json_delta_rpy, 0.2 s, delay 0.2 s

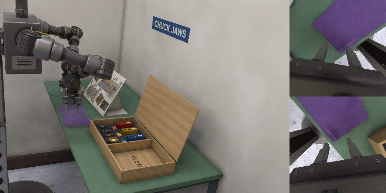R 314 -114 95, 4 9 -99, 92 -38 0, 50. L 341 172 95, 6 -8 -99, -79 -62 0, 50. Base. Camera -34 -1774 880, 42 84 -35, 91 -40 12

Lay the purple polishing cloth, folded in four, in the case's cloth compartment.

{"right": {"position": {"x": 0.2, "y": 0.4, "z": 4.5}, "rotation": {"roll": -0.2, "pitch": 0.7, "yaw": -5.4}}, "left": {"position": {"x": 6.6, "y": -4.8, "z": 2.9}, "rotation": {"roll": 0.2, "pitch": 0.8, "yaw": 7.4}}}
